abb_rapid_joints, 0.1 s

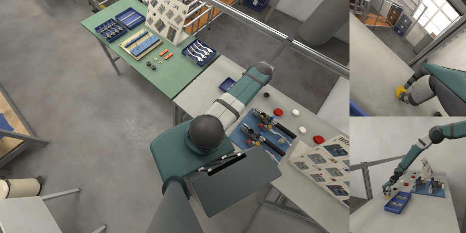R joints 69 87 52 5 0, 326 -665 22, 0 0 -100, 35 -94 0, 5, tips 15 33 125, 15 62 126, 7 44 75. Torso joints 857. Base. Head -25 68. Camera -8 149 934, 34 -16 -93, -42 -91 0
MoveAbsJ [69.4,86.9,51.7,4.6,0.1], vmax, fine, tool0;
g_MoveTo 5.1;
Set_thumb [15.4,32.9,124.7];
Set_index [15.3,62.4,126.0];
Set_middle [6.6,43.7,74.7];
Set_torso [857.4];
Set_base [0.0,0.0,0.0];
Set_head [-25.1,68.1];

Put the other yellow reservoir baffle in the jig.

g_MoveTo 0.0;
Set_thumb [15.4,37.9,124.7];
Set_index [16.1,55.8,126.0];
Set_middle [6.6,43.6,74.8];
